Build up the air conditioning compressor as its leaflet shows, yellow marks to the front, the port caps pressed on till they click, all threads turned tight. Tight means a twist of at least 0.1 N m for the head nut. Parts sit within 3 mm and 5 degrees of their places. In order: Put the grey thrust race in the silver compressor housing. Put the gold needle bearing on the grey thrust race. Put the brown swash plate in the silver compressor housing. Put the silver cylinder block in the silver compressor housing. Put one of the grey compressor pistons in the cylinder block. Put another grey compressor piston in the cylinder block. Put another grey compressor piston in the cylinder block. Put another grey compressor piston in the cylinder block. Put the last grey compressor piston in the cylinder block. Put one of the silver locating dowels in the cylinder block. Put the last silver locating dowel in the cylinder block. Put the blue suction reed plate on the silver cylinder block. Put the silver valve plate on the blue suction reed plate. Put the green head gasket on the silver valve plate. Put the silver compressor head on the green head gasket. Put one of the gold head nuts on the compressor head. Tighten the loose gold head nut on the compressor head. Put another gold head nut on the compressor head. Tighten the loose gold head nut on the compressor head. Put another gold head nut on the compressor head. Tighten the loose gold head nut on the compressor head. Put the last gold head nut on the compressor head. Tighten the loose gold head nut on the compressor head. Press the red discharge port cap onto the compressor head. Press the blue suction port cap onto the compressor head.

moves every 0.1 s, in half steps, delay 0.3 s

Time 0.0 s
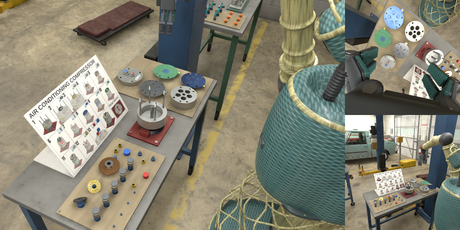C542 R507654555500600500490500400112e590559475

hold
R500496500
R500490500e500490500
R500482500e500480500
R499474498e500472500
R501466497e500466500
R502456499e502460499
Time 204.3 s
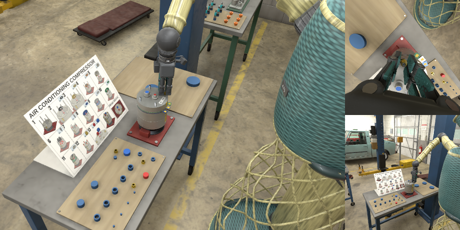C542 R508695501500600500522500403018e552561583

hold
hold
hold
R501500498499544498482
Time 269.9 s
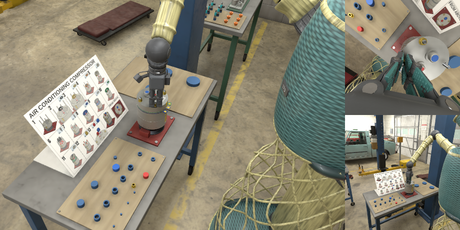C542 R500695481500600499505501600008e536554560

R500498500499602498500
R500498500500604500500
R499498498500606500500
R499498498499580498500
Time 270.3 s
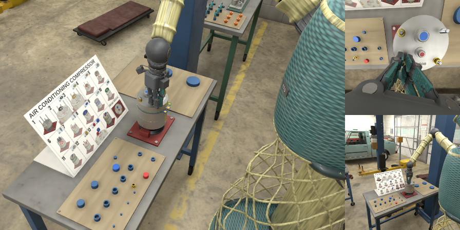C542 R500695481500600500574500568008e536548554

R499498498500538500500
hold
hold
hold
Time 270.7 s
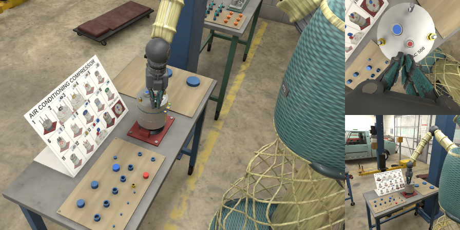C542 R500695481500600500600500507008e536542545

R500498500500454500510
R501498498500410500500
R502498499501396502500
R501500502501396502500
R502500499501398502500
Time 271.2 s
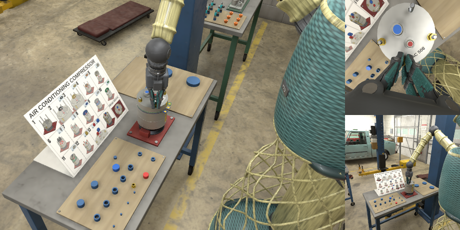C542 R500694481500600500598500521013e536543547

R499500498501400502500
R499500498502400501500
R500500500502398499500
R502500499500398500500
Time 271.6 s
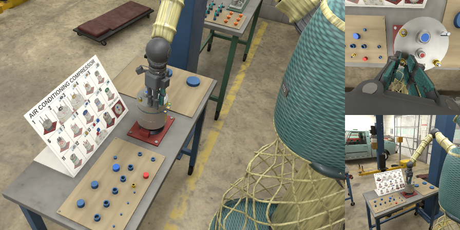C542 R500694481500600500554500584018e536550556

R499500498501398502500
R502500499501398502500e502526524
R502500499502398499500e503536532
R500500500500400500500
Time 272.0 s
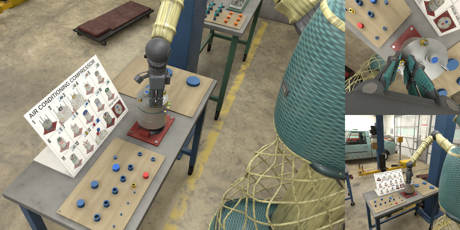C542 R500694481500600500469500595018e536556562

R500500500501400502500
R499500498501400502500
R501500496502398501500
R499500498502398501500
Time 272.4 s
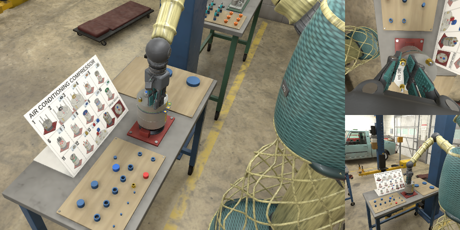C542 R500694481500600500416500554018e537561567

R500500500500398500500
R501500502500398500500
R500500500501398502500
R501498498502398501500
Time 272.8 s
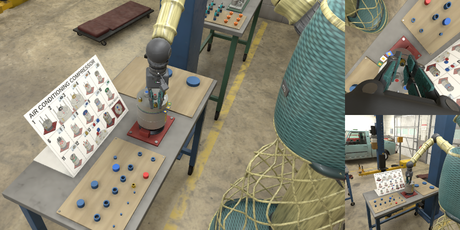C542 R500694481499600500405500470018e537565569

R501498498502400499500
R499500498500398500500
R500502500501398502500
R501500502501400502500e503512510
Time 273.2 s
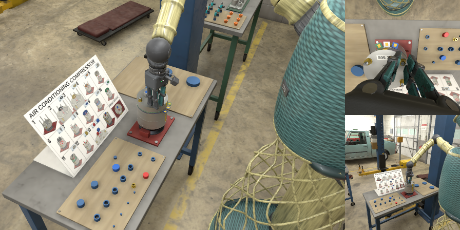C542 R500694481499600500445500417018e537566570

R500498500502398501500
R499500498502398501500
R501500498500422500500
R502500499500464500500
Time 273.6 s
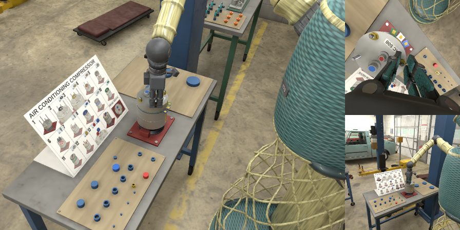C542 R500694481500600500519500402018e538569572

hold
hold
R499498498
hold
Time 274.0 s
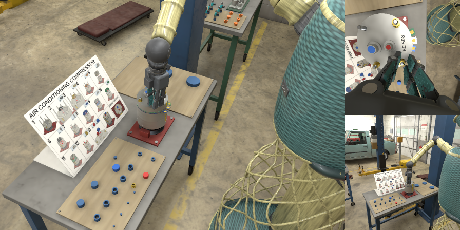C542 R500694481500600500569500427018e538570573

hold
hold
hold
R499500498500544500482
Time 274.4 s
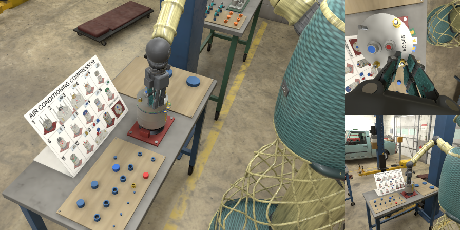C542 R500694481500600500568500427018e538570573

R498500499499586498500
R498500499499600498500e500496500
R499498498498602501500
R499498498498602501500
R499498498499602498500
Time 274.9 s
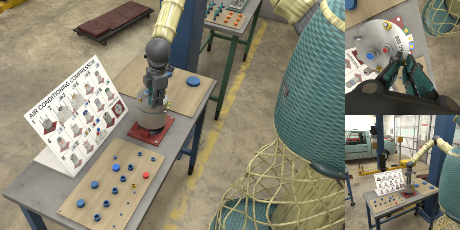C542 R500694481500600500533500405008e537569572

R499498498499602498500
R499498498500602500500
R499498498500602500500
R499500498498600499500e498480486
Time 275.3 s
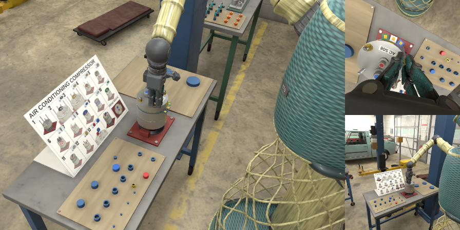C542 R500694481500600500465500406008e537567571

R499500498498602499500e497458468
R499500498500602500500
R499500498500602500500
R499500498500600500500
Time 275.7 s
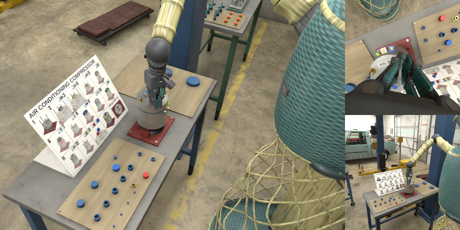C542 R500694481500600500409500458008e537564568

R499500498499602498500
R499500498498602499500
R499500498498602501500
R499500498500600500500
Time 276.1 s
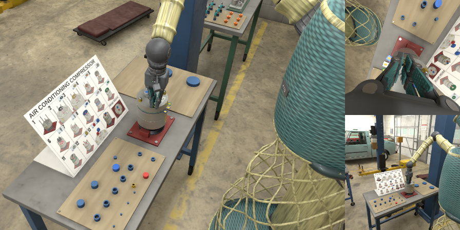C542 R500695481500600500406500534008e536557562

R499500498500602500500
R499500498499602498500
R499500498499600498500
R499500498500600500500
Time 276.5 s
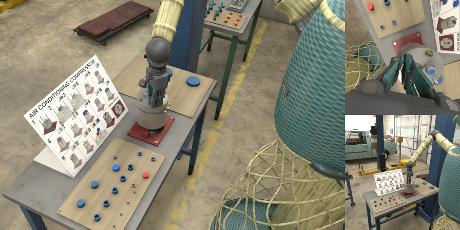C542 R500695481500600500457500590008e536552558

R499500498500602500500e497468457
R499500498498604501500
R499500498498606501500
R498500499499608498500e498462440
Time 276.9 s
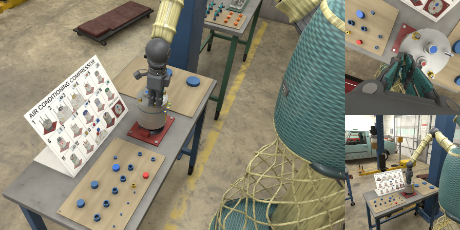C542 R500695481500600500533500594008e536547551

R498500499499608498500
R498500499500578500500
R498500499500532500500
hold
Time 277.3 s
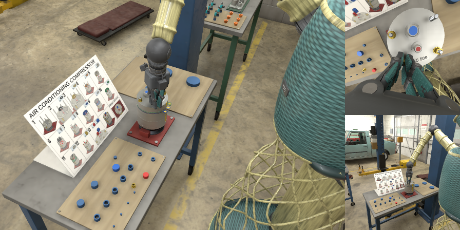C542 R500695481500600500591500541008e535539541

hold
R500500500500500500500
hold
hold
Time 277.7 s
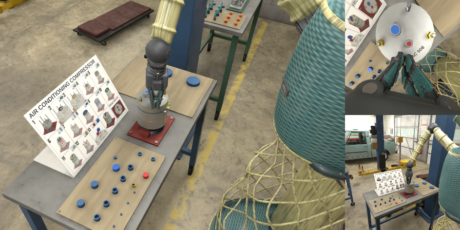C542 R500695481500600500600500507008e535536535

hold
R500500500500500500500
hold
hold
hold
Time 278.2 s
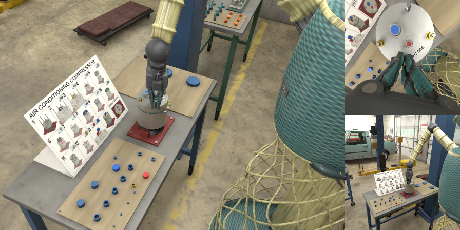C542 R500695481500600500600500506008e535536534

R499500498501452502510
R499500498501404502500
R499500498501390502500
R500500500501394502500
R499500498500396500500
R501500498502398499500
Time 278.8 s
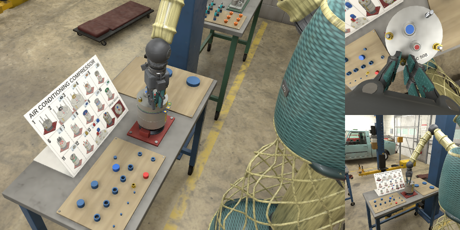C542 R500695481500600500586500550018e535539541

R500500500502396501500
R502500499501396502500
R502500499500396500500
R500500500500398500500
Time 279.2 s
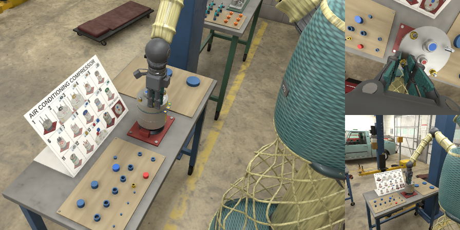C542 R500695481500600500514500599018e535549554

R499500498501400502500e501518518
R499500498501400502500
R501500498501400502500
R502500499500400500500
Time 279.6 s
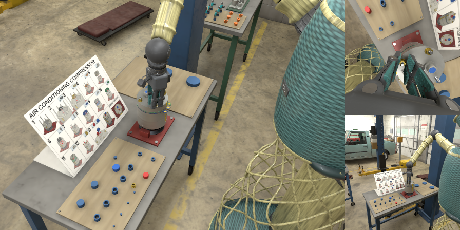C542 R500695481500600500439500580018e536554560

R500500500502400499500
R500500500502400501500e503530526
R502500499501398502500
R500500500500400500500
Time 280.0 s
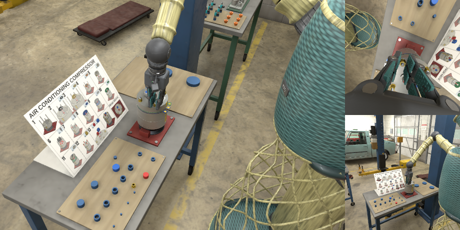C542 R500695481500600500401500515018e536558564

R500500500501400502500
R501500498501400502500
R499500498502400501500
R500500500502400501500
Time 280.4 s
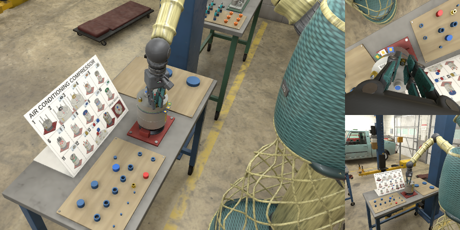C542 R500695481500600500414500450018e537563567

R500500500500400500500
R500500500500400500500
R499500498502400501500
R501500498502400501500
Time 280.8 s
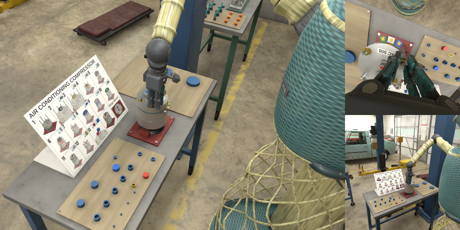C542 R500695481500600500473500404018e537565569

R501500498500404500500
R502500499500438500500
R500498500500478500500
hold
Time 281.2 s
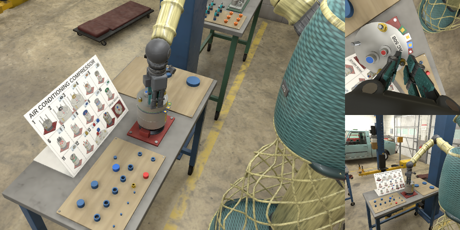C542 R500695481500600500547500412018e537567571

hold
R499500498500544500482
R500500500500586500500e499496496
R500500500500600500500
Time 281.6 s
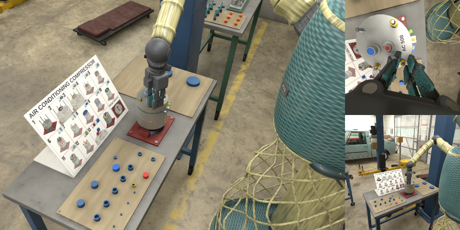C542 R500695481500600500563500422018e537568571

R501500498499600498500
R501500498498600499500
R501500498498600501500
R501500498499602498500e497478482
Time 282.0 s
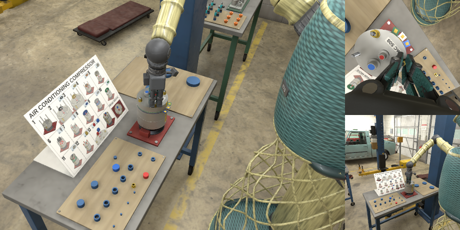C542 R500695481500600500506500400009e537567571

R501500496499602498500e494456462
R501500496500600500500
R501500496500600500500e498472476
R499498498498600499500
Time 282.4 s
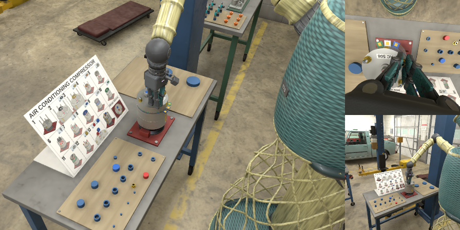C542 R500695481500600500435500424008e537564568

R499498498498600499500
R499498496498602501500
R499498496498600501500
R499498496498600501500
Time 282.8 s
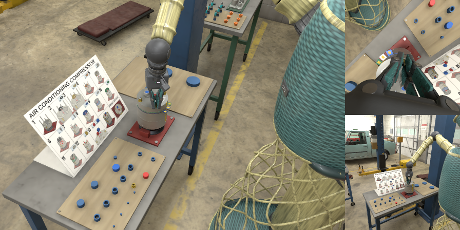C542 R500695481500600500400500501008e536556561

R499498496500600500500
R499498496498602499500e497470468
R499498496498602501500
R499498498500602500500
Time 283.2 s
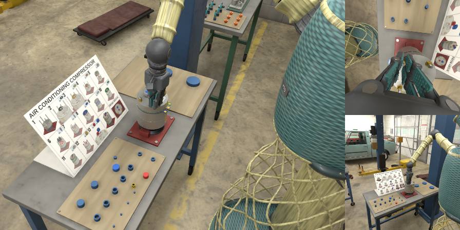C542 R500695481500600500422500563008e536552558

R499498498500604500500
R499498498499604498500
R499498498498606499500
R499498498500606500500
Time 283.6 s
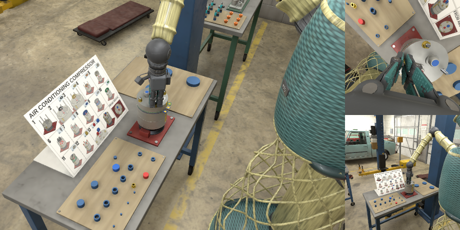C542 R500695481500600500490500599008e535546550

R499498498500608500500
R499498498500610500500e502460425
R499498498499614498500
R499498498499604498500e503466420
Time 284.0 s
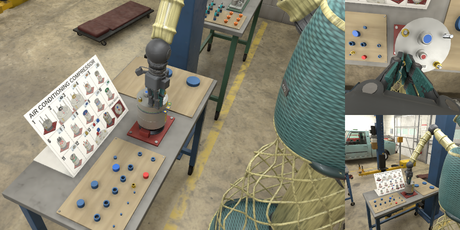C542 R500695481500600500565500576008e535539540

R499498498500562500500
hold
hold
R499498498500490500510
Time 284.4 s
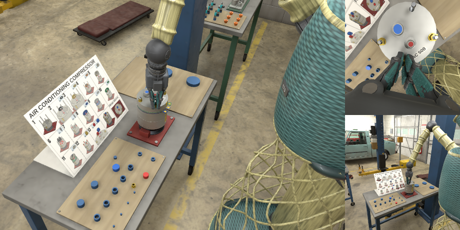C542 R500695481500600500600500508008e535531524

R501498498500450500509
R501500498501408502500
R501502502501390502500
R501502502502388499500
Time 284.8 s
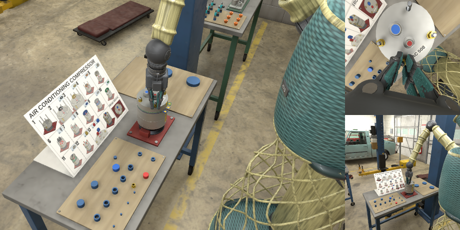C542 R500695480500600500599500512018e536530522

R500500500502390499500e500538568
R501500498501392502500
R501498498501394502500
R500500500500396500500
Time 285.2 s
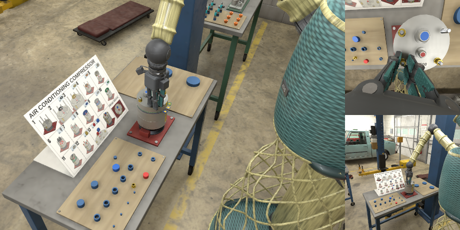C542 R500695481500600500558500581017e535538538

R499500502500396500500
R500500500501396502500e500526531
R501500498501396502500
R501500498502398501500
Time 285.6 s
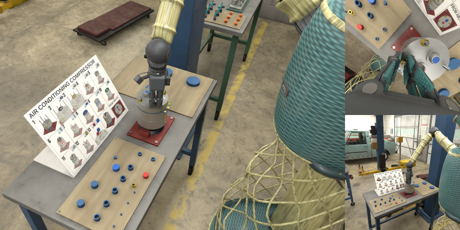C542 R500695481500600500481500598017e535546550

R500500500502398501500
R500500500500398500500
R500500500500398500500
R500500500500396500500
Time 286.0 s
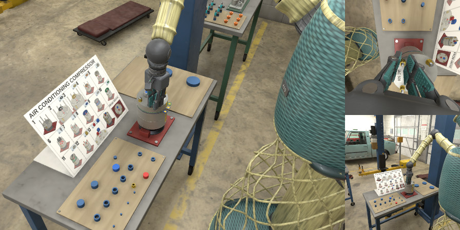C542 R500695481499600500412499547017e536553558

R501500498501398502500
R501500498501400502500
R500500500502400501500e501526520
R500500500502402501500
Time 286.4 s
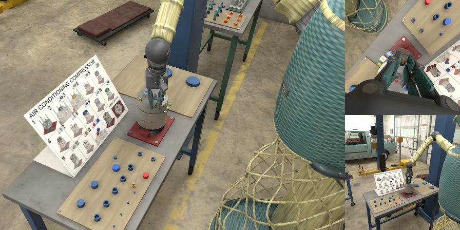C542 R500695481500600500405500470017e536558563

R500500500500402500500
R500500500500400500500
R499500498502400501500
R501500498502402501500
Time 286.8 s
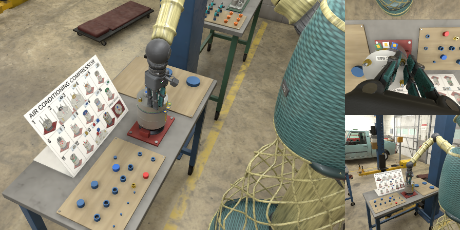C542 R500695481500600500451500413017e537563567

R501500498500402500500
R500500500500404500500
R500498500501432502500
R500500500501472502500
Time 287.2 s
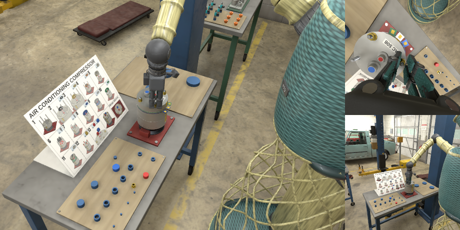C542 R500695480500600500516500401017e537565568

hold
hold
R499498498499544498483
R499498498499586498500
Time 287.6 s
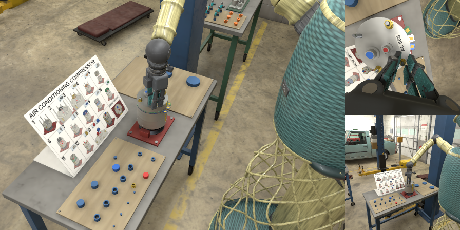C542 R500695481499600500553500415017e537566570

R501500498499600498500
R501500498500602500500e496464470
R500498500500602500500e496454462
R499498498499602498500
